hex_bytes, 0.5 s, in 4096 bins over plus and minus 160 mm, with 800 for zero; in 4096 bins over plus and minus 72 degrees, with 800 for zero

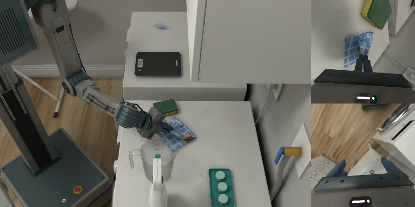R -309 923 239, 0 100 0, 73 0 69, 110. L 28 1046 762, 70 68 22, 53 -70 48, 4. Camera 1102, -2 76 65, 100 2 0

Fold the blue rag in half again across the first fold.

8007FF80080080080000080C80280A7ED7F8800F9D
